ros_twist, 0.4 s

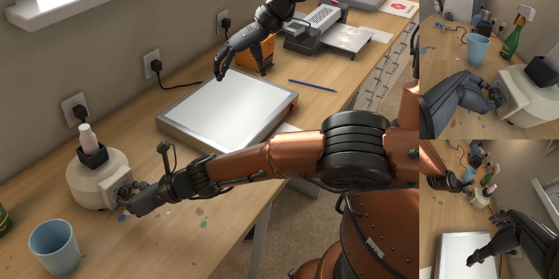R 425 -268 257, 0 0 -100, 100 0 0, 81, tips 13 -10 103, 18 89 104, 3 89 105, -11 90 102. L 706 -138 49, 54 -70 -47, -69 -69 23, 13, tips 13 -21 105, 12 -57 105, 6 -38 53, -8 -35 48. Camera 586 385 682, -10 -72 -68, -99 14 0

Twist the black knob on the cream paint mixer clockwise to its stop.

right_twist: {linear: {x: 0.000, y: 0.000, z: 0.000}, angular: {x: 0.00, y: 0.00, z: 0.00}}
right_gripper: {position: 0.081}
right_thumb: {thumb_x: 0.000, thumb_y: 0.000, thumb_z: 0.000}
right_index: {index_x: 0.000, index_y: 0.000, index_z: 0.000}
right_middle: {middle_x: 0.000, middle_y: 0.000, middle_z: 0.000}
right_ring: {ring_x: 0.000, ring_y: 0.000, ring_z: 0.000}
left_twist: {linear: {x: -0.003, y: -0.001, z: 0.001}, angular: {x: 0.82, y: -0.61, z: 0.00}}
left_gripper: {position: 0.000}
left_thumb: {thumb_x: 0.000, thumb_y: 0.000, thumb_z: 0.000}
left_index: {index_x: 0.000, index_y: 0.000, index_z: 0.000}
left_middle: {middle_x: 0.000, middle_y: 0.000, middle_z: 0.000}
left_ring: {ring_x: 0.000, ring_y: -0.002, ring_z: -0.002}
